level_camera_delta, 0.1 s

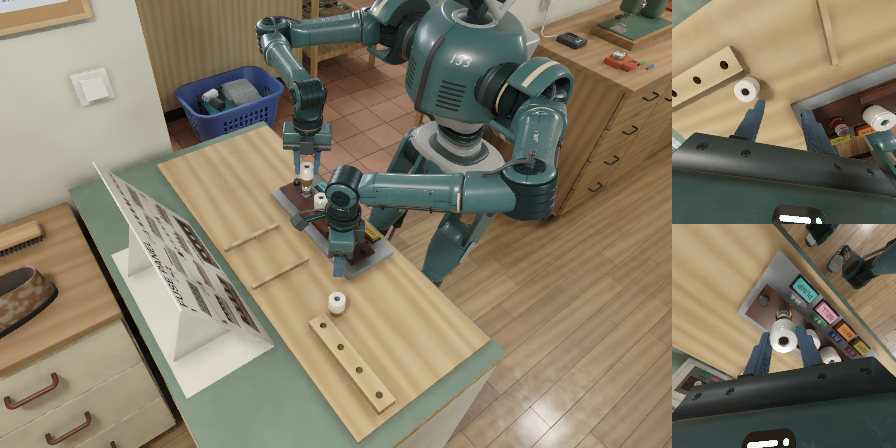R -34 743 890, 0 100 0, 100 0 1, 34. L 45 762 618, 0 100 1, 2 -1 100, 51. Base. Camera 873, 4 73 69, 100 -5 0

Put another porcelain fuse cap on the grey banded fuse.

R500500500500500500485 L499500484499454499500 B500500500
